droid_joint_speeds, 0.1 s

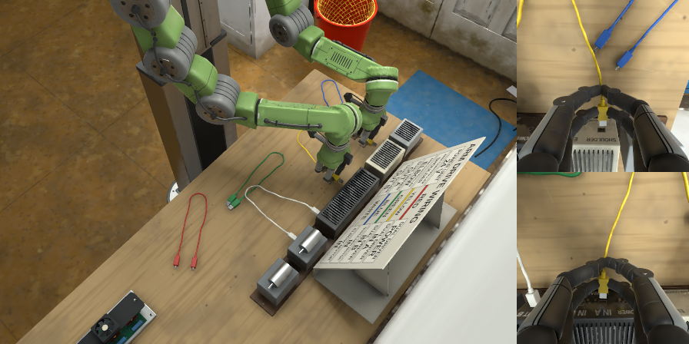R joints -30 7 14 72 142 117 81, 437 16 52, -4 0 -100, 0 100 0, 0, tips 18 0 145, 18 8 147, -18 13 145, -18 -12 145. L joints -2 -3 15 84 138 122 50, 440 182 52, -4 0 -100, 1 100 0, 0, tips 19 1 146, 18 -7 147, -18 -12 146, -18 13 145. Torso joints 845. Base. Camera 790 -643 1240, -36 38 -85, 75 66 -3

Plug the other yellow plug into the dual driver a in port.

[0.10, 0.25, -0.06, -0.31, 0.00, 0.04, -0.30, 1.00, 0.000, 0.000, 0.000, 0.000, 0.000, 0.000, 0.000, 0.000, 0.000, 0.000, 0.000, 0.000, 0.03, 0.12, -0.05, -0.11, 0.13, -0.16, -0.10, 1.00, 0.000, 0.000, 0.000, 0.000, 0.000, 0.000, 0.000, 0.000, 0.000, 0.000, 0.000, 0.000, 0.000, 0.000, 0.000, 0.00]
